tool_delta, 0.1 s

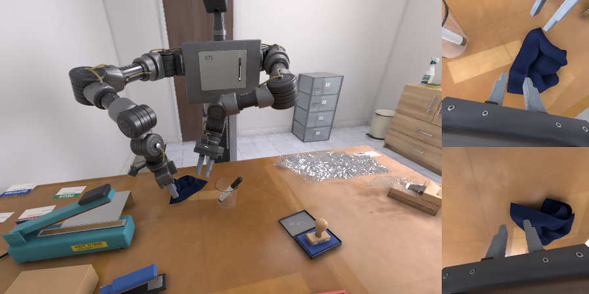R -187 463 561, 22 97 12, -37 -3 93, 30. L -91 461 666, -29 85 -44, -86 -3 51, 30. Camera 518, -2 46 89, 100 4 0

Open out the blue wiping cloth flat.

R501500502500500500500 L499500502
